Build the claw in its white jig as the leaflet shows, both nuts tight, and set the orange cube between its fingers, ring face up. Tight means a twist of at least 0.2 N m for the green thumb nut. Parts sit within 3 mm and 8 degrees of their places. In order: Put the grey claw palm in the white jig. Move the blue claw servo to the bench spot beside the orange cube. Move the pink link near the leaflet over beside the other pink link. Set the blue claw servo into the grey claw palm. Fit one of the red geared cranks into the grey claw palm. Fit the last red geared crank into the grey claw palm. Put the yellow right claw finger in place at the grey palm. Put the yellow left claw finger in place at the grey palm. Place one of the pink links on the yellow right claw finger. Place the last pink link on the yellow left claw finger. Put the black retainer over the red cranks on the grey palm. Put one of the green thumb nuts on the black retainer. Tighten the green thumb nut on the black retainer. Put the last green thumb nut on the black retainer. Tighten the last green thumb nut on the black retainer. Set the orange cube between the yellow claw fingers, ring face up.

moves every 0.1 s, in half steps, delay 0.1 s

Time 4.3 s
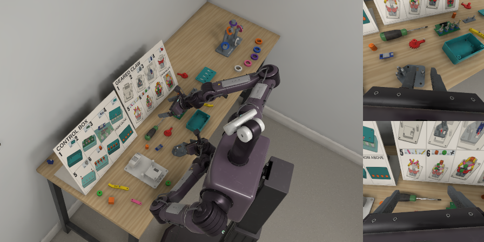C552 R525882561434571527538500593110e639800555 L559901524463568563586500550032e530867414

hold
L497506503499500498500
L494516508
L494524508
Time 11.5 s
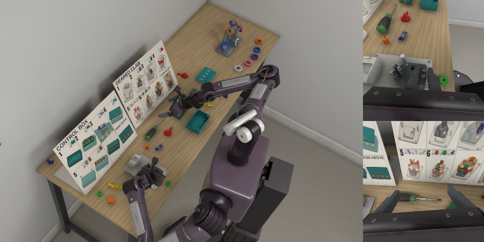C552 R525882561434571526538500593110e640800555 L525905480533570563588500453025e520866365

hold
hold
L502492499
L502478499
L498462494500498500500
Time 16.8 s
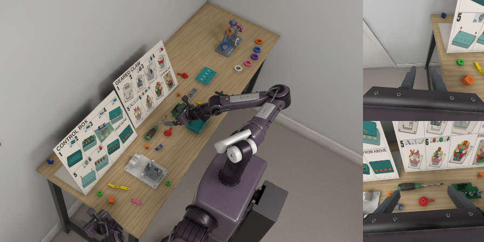C552 R537882547440571537553500585110e648800522 L448896411443568546563500577034e513840305

B503560448
B503563446
B504565444
B504566442
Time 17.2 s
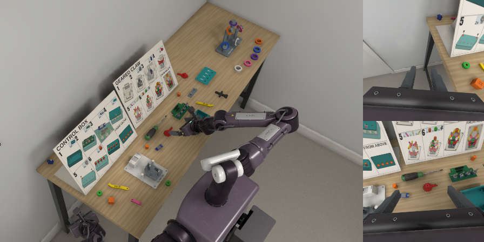C552 R545882532446571546565500576110e651800490 L436896412451568555575500566034e483840297

B505568440
B505570440
B504570440
B504569440
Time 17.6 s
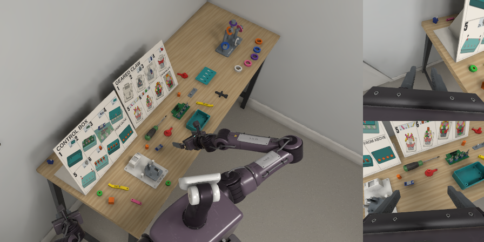C552 R552882511457571556579500561110e646800444 L421896416464568563587500550034e439840294

B504568441
B504567442
B504564444
B504561446
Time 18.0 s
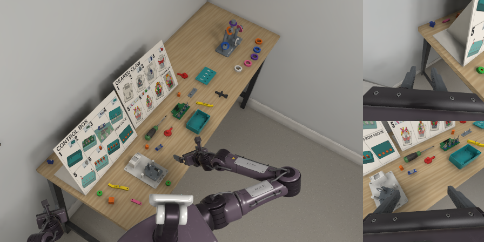C552 R555882494466571562588500547110e639800417 L410896421474568568594500535034e413840297

B503559449
B503555452
B503551456
B502547460
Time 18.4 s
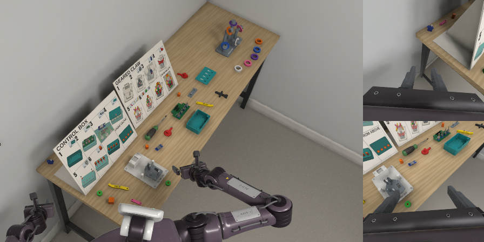C552 R554882475478571567595500531110e622800382 L399896429487568572598500518034e378840307

B501542464
B501536468
B501530473
B501525478
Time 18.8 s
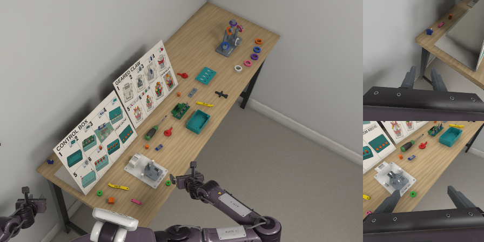C552 R552882465485571569598500522110e613800368 L393896433494568573600500509034e363840313

B501519484
B500512489
B500506495
hold
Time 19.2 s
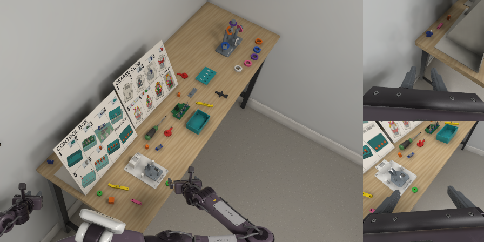C552 R551882459488571570599500516110e606800359 L390896437498568573600500503034e354840318

hold
hold
hold
hold
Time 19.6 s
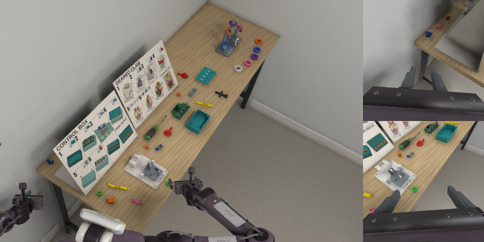C552 R551882459488571570599500516110e606800359 L391896437498568573600500503034e354840318

L500502513500500500488
L502504530
L503504547
L504506557
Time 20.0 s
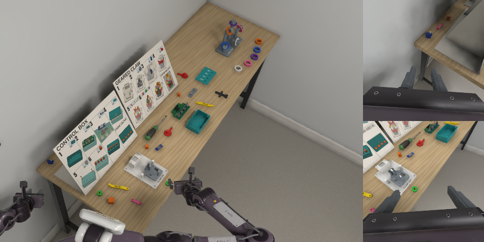C552 R551882459488571570599500516110e606800359 L391897440498568573600500503034e355844320

L504508570500498500500
L507510580
L507510586
L506510589
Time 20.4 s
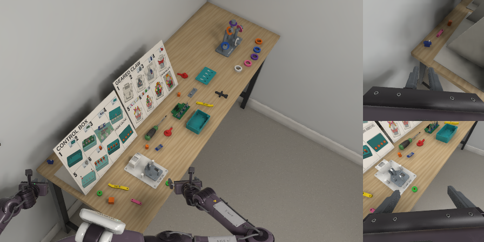C552 R551882459488571570599500516110e606800359 L392899456497569573600500504022e362856333

L505510584
L505508577503498500500
L503506566e533512558
L501506551e531508550
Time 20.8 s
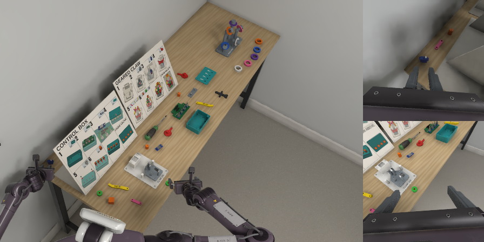C552 R551882459488571570599500516110e606800359 L394901475497568573600500504022e370861350

L501504538
L499502527
L497502513
L498500501
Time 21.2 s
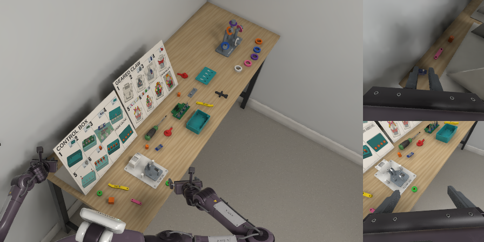C552 R551882459488571570599500516110e606800359 L395903485497568573600500505022e375861358

hold
hold
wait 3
L496498498
hold
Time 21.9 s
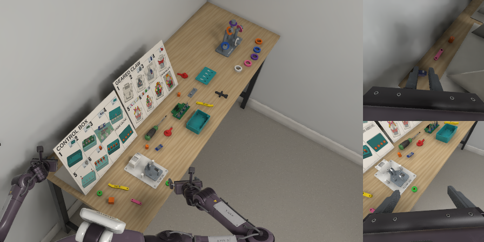C552 R551882459488571570599500516110e606800359 L395903485497568573600500505022e375861358

hold
hold
L501506507497498500500
L502514514
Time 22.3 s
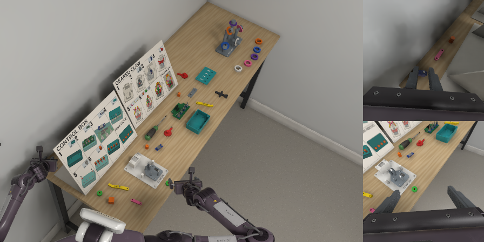C552 R551882459488571570599500516110e606800359 L394903486496568573600500505022e375861359

L502518512
L500518506
L498514501
L499510498
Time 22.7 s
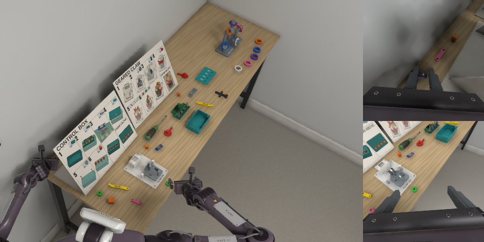C552 R551882459488571570599500516110e606800359 L394907488496569572600500506022e377862362

L499506498
hold
hold
hold
L499498496500498500478
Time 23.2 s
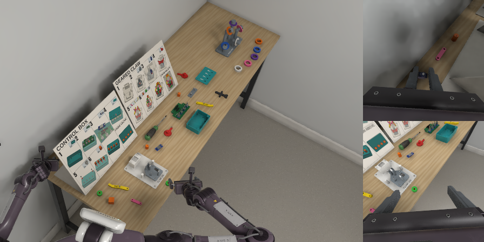C552 R551882459488571570599500516110e606800359 L395909488496569572600500506022e378862362

hold
L500500497500500500500
hold
L499498498
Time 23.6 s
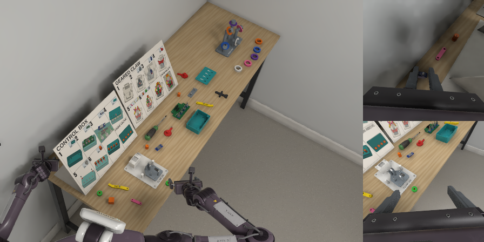C552 R551882459488571570599500516110e606800359 L395909488495569572600500506017e378862362

hold
hold
hold
L499494498
L499490498
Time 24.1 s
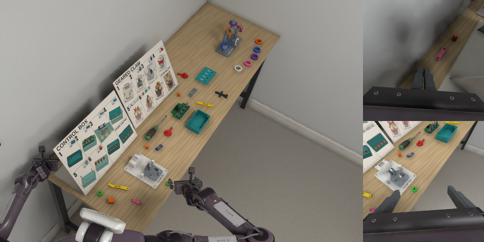C552 R551882459488571570599500516110e606800359 L395908488495569572600500506003e378862362

L499484496
L498478488
L500480487
hold
